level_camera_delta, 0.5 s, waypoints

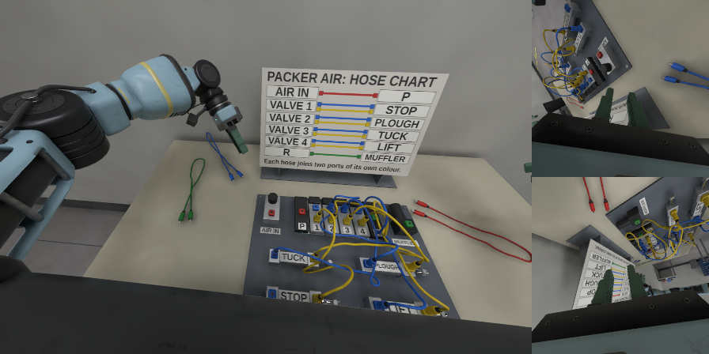R 551 270 239, -67 67 32, -43 0 -90, 25. L -72 359 414, 45 80 -40, -38 58 72, 25. Base. Head 5 50. Camera 523, 0 76 64, 100 0 0

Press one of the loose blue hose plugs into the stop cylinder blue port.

R500501500500500500500 L483523506474445529500 B500500500
